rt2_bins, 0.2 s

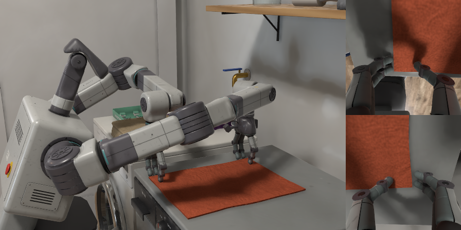R 771 -112 18, 0 -4 -100, -1 100 -4, 44, tips 0 -31 145, 12 30 146, -12 30 146. L 437 -117 18, -1 -4 -100, 1 -100 4, 44, tips 0 31 145, 12 -30 146, -12 -30 146. Camera -7 -1327 578, 37 89 -27, 92 -39 -2

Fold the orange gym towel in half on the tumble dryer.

0 128 127 128 128 128 128 183 128 128 128 128 128 128 128 128 128 128 126 128 128 128 128 182 128 128 128 128 128 128 128 128 128
